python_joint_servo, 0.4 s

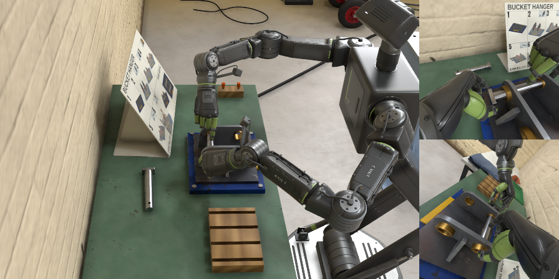R joints 90 15 -82 60 114 -71 -50, 558 18 963, -1 2 -100, -2 100 2, 42, tips 15 8 125, 15 85 126, 6 44 74, -10 40 66, -21 39 59. L joints 62 55 -59 102 71 -52 56, 557 168 938, 1 -58 -82, -100 -2 0, 22, tips 14 -21 124, 15 -72 125, 6 -45 63, -10 -43 56, -22 -42 50. Torso joints 366. Base. Camera 646 1501 2072, -4 -79 -61, -100 3 3
right.servo_j([1.563, 0.258, -1.423, 1.041, 1.985, -1.244, -0.864])
right.gripper.move(0.042)
right.move_thumb(0.015, 0.008, 0.125)
right.move_index(0.015, 0.085, 0.126)
right.move_middle(0.006, 0.044, 0.074)
right.move_ring(-0.010, 0.040, 0.066)
right.move_little(-0.021, 0.039, 0.059)
left.servo_j([1.084, 0.953, -1.024, 1.784, 1.235, -0.903, 0.986])
left.gripper.move(0.022)
left.move_thumb(0.014, -0.021, 0.124)
left.move_index(0.015, -0.072, 0.125)
left.move_middle(0.006, -0.045, 0.063)
left.move_ring(-0.010, -0.043, 0.056)
left.move_little(-0.022, -0.042, 0.050)
torso.move(0.366)
base.move(0.000, 0.000, 0.000)

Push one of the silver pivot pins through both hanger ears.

right.servo_j([1.563, 0.259, -1.423, 1.041, 1.985, -1.243, -0.864])
right.gripper.move(0.041)
right.move_thumb(0.015, 0.009, 0.125)
right.move_index(0.016, 0.086, 0.126)
right.move_middle(0.006, 0.044, 0.075)
left.servo_j([1.089, 0.926, -1.029, 1.788, 1.204, -0.914, 1.017])
left.gripper.move(0.007)
left.move_thumb(0.018, -0.051, 0.115)
left.move_index(0.020, -0.042, 0.114)
left.move_middle(0.006, -0.044, 0.063)
left.move_little(-0.021, -0.041, 0.051)
